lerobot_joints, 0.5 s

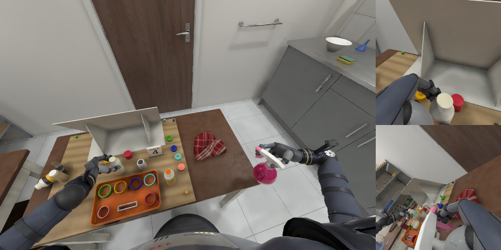R joints -10 36 24 82 118 -100 -2, 341 -344 191, -39 92 -9, 92 38 -11, 51, tips 15 16 124, 23 77 125, 6 85 125, -10 43 56, -22 42 51. L joints -29 56 -9 126 -4 -42 114, 421 307 105, 42 -47 -77, -75 -67 0, 38, tips 14 -18 124, 23 -70 125, 6 -72 125, -10 -42 56, -22 -42 51. Torso joints 745. Base. Camera 127 -7 701, 63 -6 -77, -9 -100 0
{"right_j1.pos": -9.8, "right_j2.pos": 35.7, "right_j3.pos": 24.2, "right_j4.pos": 81.5, "right_j5.pos": 118.2, "right_j6.pos": -100.0, "right_j7.pos": -1.7, "right_grip.pos": 53, "right_thumb_x.pos": 14.6, "right_thumb_y.pos": 15.9, "right_thumb_z.pos": 124.0, "right_index_x.pos": 23.3, "right_index_y.pos": 77.4, "right_index_z.pos": 125.3, "right_middle_x.pos": 5.6, "right_middle_y.pos": 85.4, "right_middle_z.pos": 124.9, "right_ring_x.pos": -10.0, "right_ring_y.pos": 42.6, "right_ring_z.pos": 55.6, "right_little_x.pos": -21.8, "right_little_y.pos": 41.9, "right_little_z.pos": 50.6, "left_j1.pos": -29.0, "left_j2.pos": 56.3, "left_j3.pos": -9.2, "left_j4.pos": 125.7, "left_j5.pos": -3.7, "left_j6.pos": -41.9, "left_j7.pos": 114.2, "left_grip.pos": 39, "left_thumb_x.pos": 14.5, "left_thumb_y.pos": -18.2, "left_thumb_z.pos": 124.1, "left_index_x.pos": 23.0, "left_index_y.pos": -70.4, "left_index_z.pos": 125.0, "left_middle_x.pos": 5.9, "left_middle_y.pos": -71.8, "left_middle_z.pos": 125.3, "left_ring_x.pos": -10.1, "left_ring_y.pos": -42.1, "left_ring_z.pos": 56.3, "left_little_x.pos": -21.7, "left_little_y.pos": -41.5, "left_little_z.pos": 51.2, "t1.pos": 744.5, "forward.pos": 0.0, "left.pos": 0.0, "turn_left.pos": 0.0}

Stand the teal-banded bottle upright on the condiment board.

{"right_j1.pos": -9.9, "right_j2.pos": 35.7, "right_j3.pos": 24.3, "right_j4.pos": 81.8, "right_j5.pos": 118.2, "right_j6.pos": -100.0, "right_j7.pos": -1.7, "right_grip.pos": 37, "right_thumb_x.pos": 16.7, "right_thumb_y.pos": 24.7, "right_thumb_z.pos": 123.2, "right_index_x.pos": 22.8, "right_index_y.pos": 70.5, "right_index_z.pos": 124.4, "right_middle_x.pos": 5.4, "right_middle_y.pos": 81.8, "right_middle_z.pos": 125.2, "right_ring_x.pos": -10.3, "right_ring_y.pos": 42.6, "right_ring_z.pos": 55.6, "right_little_x.pos": -21.4, "right_little_y.pos": 41.8, "right_little_z.pos": 50.6, "left_j1.pos": -33.5, "left_j2.pos": 44.6, "left_j3.pos": -4.7, "left_j4.pos": 123.7, "left_j5.pos": -13.2, "left_j6.pos": -34.8, "left_j7.pos": 119.4, "left_grip.pos": 24, "left_thumb_x.pos": 16.7, "left_thumb_y.pos": -47.2, "left_thumb_z.pos": 116.1, "left_index_x.pos": 21.6, "left_index_y.pos": -56.6, "left_index_z.pos": 121.2, "left_middle_x.pos": 5.9, "left_middle_y.pos": -57.8, "left_middle_z.pos": 120.7, "left_ring_x.pos": -10.5, "left_ring_y.pos": -41.6, "left_ring_z.pos": 56.8, "left_little_x.pos": -21.2, "left_little_y.pos": -41.1, "left_little_z.pos": 51.5, "t1.pos": 744.7, "forward.pos": 0.0, "left.pos": 0.0, "turn_left.pos": 0.0}
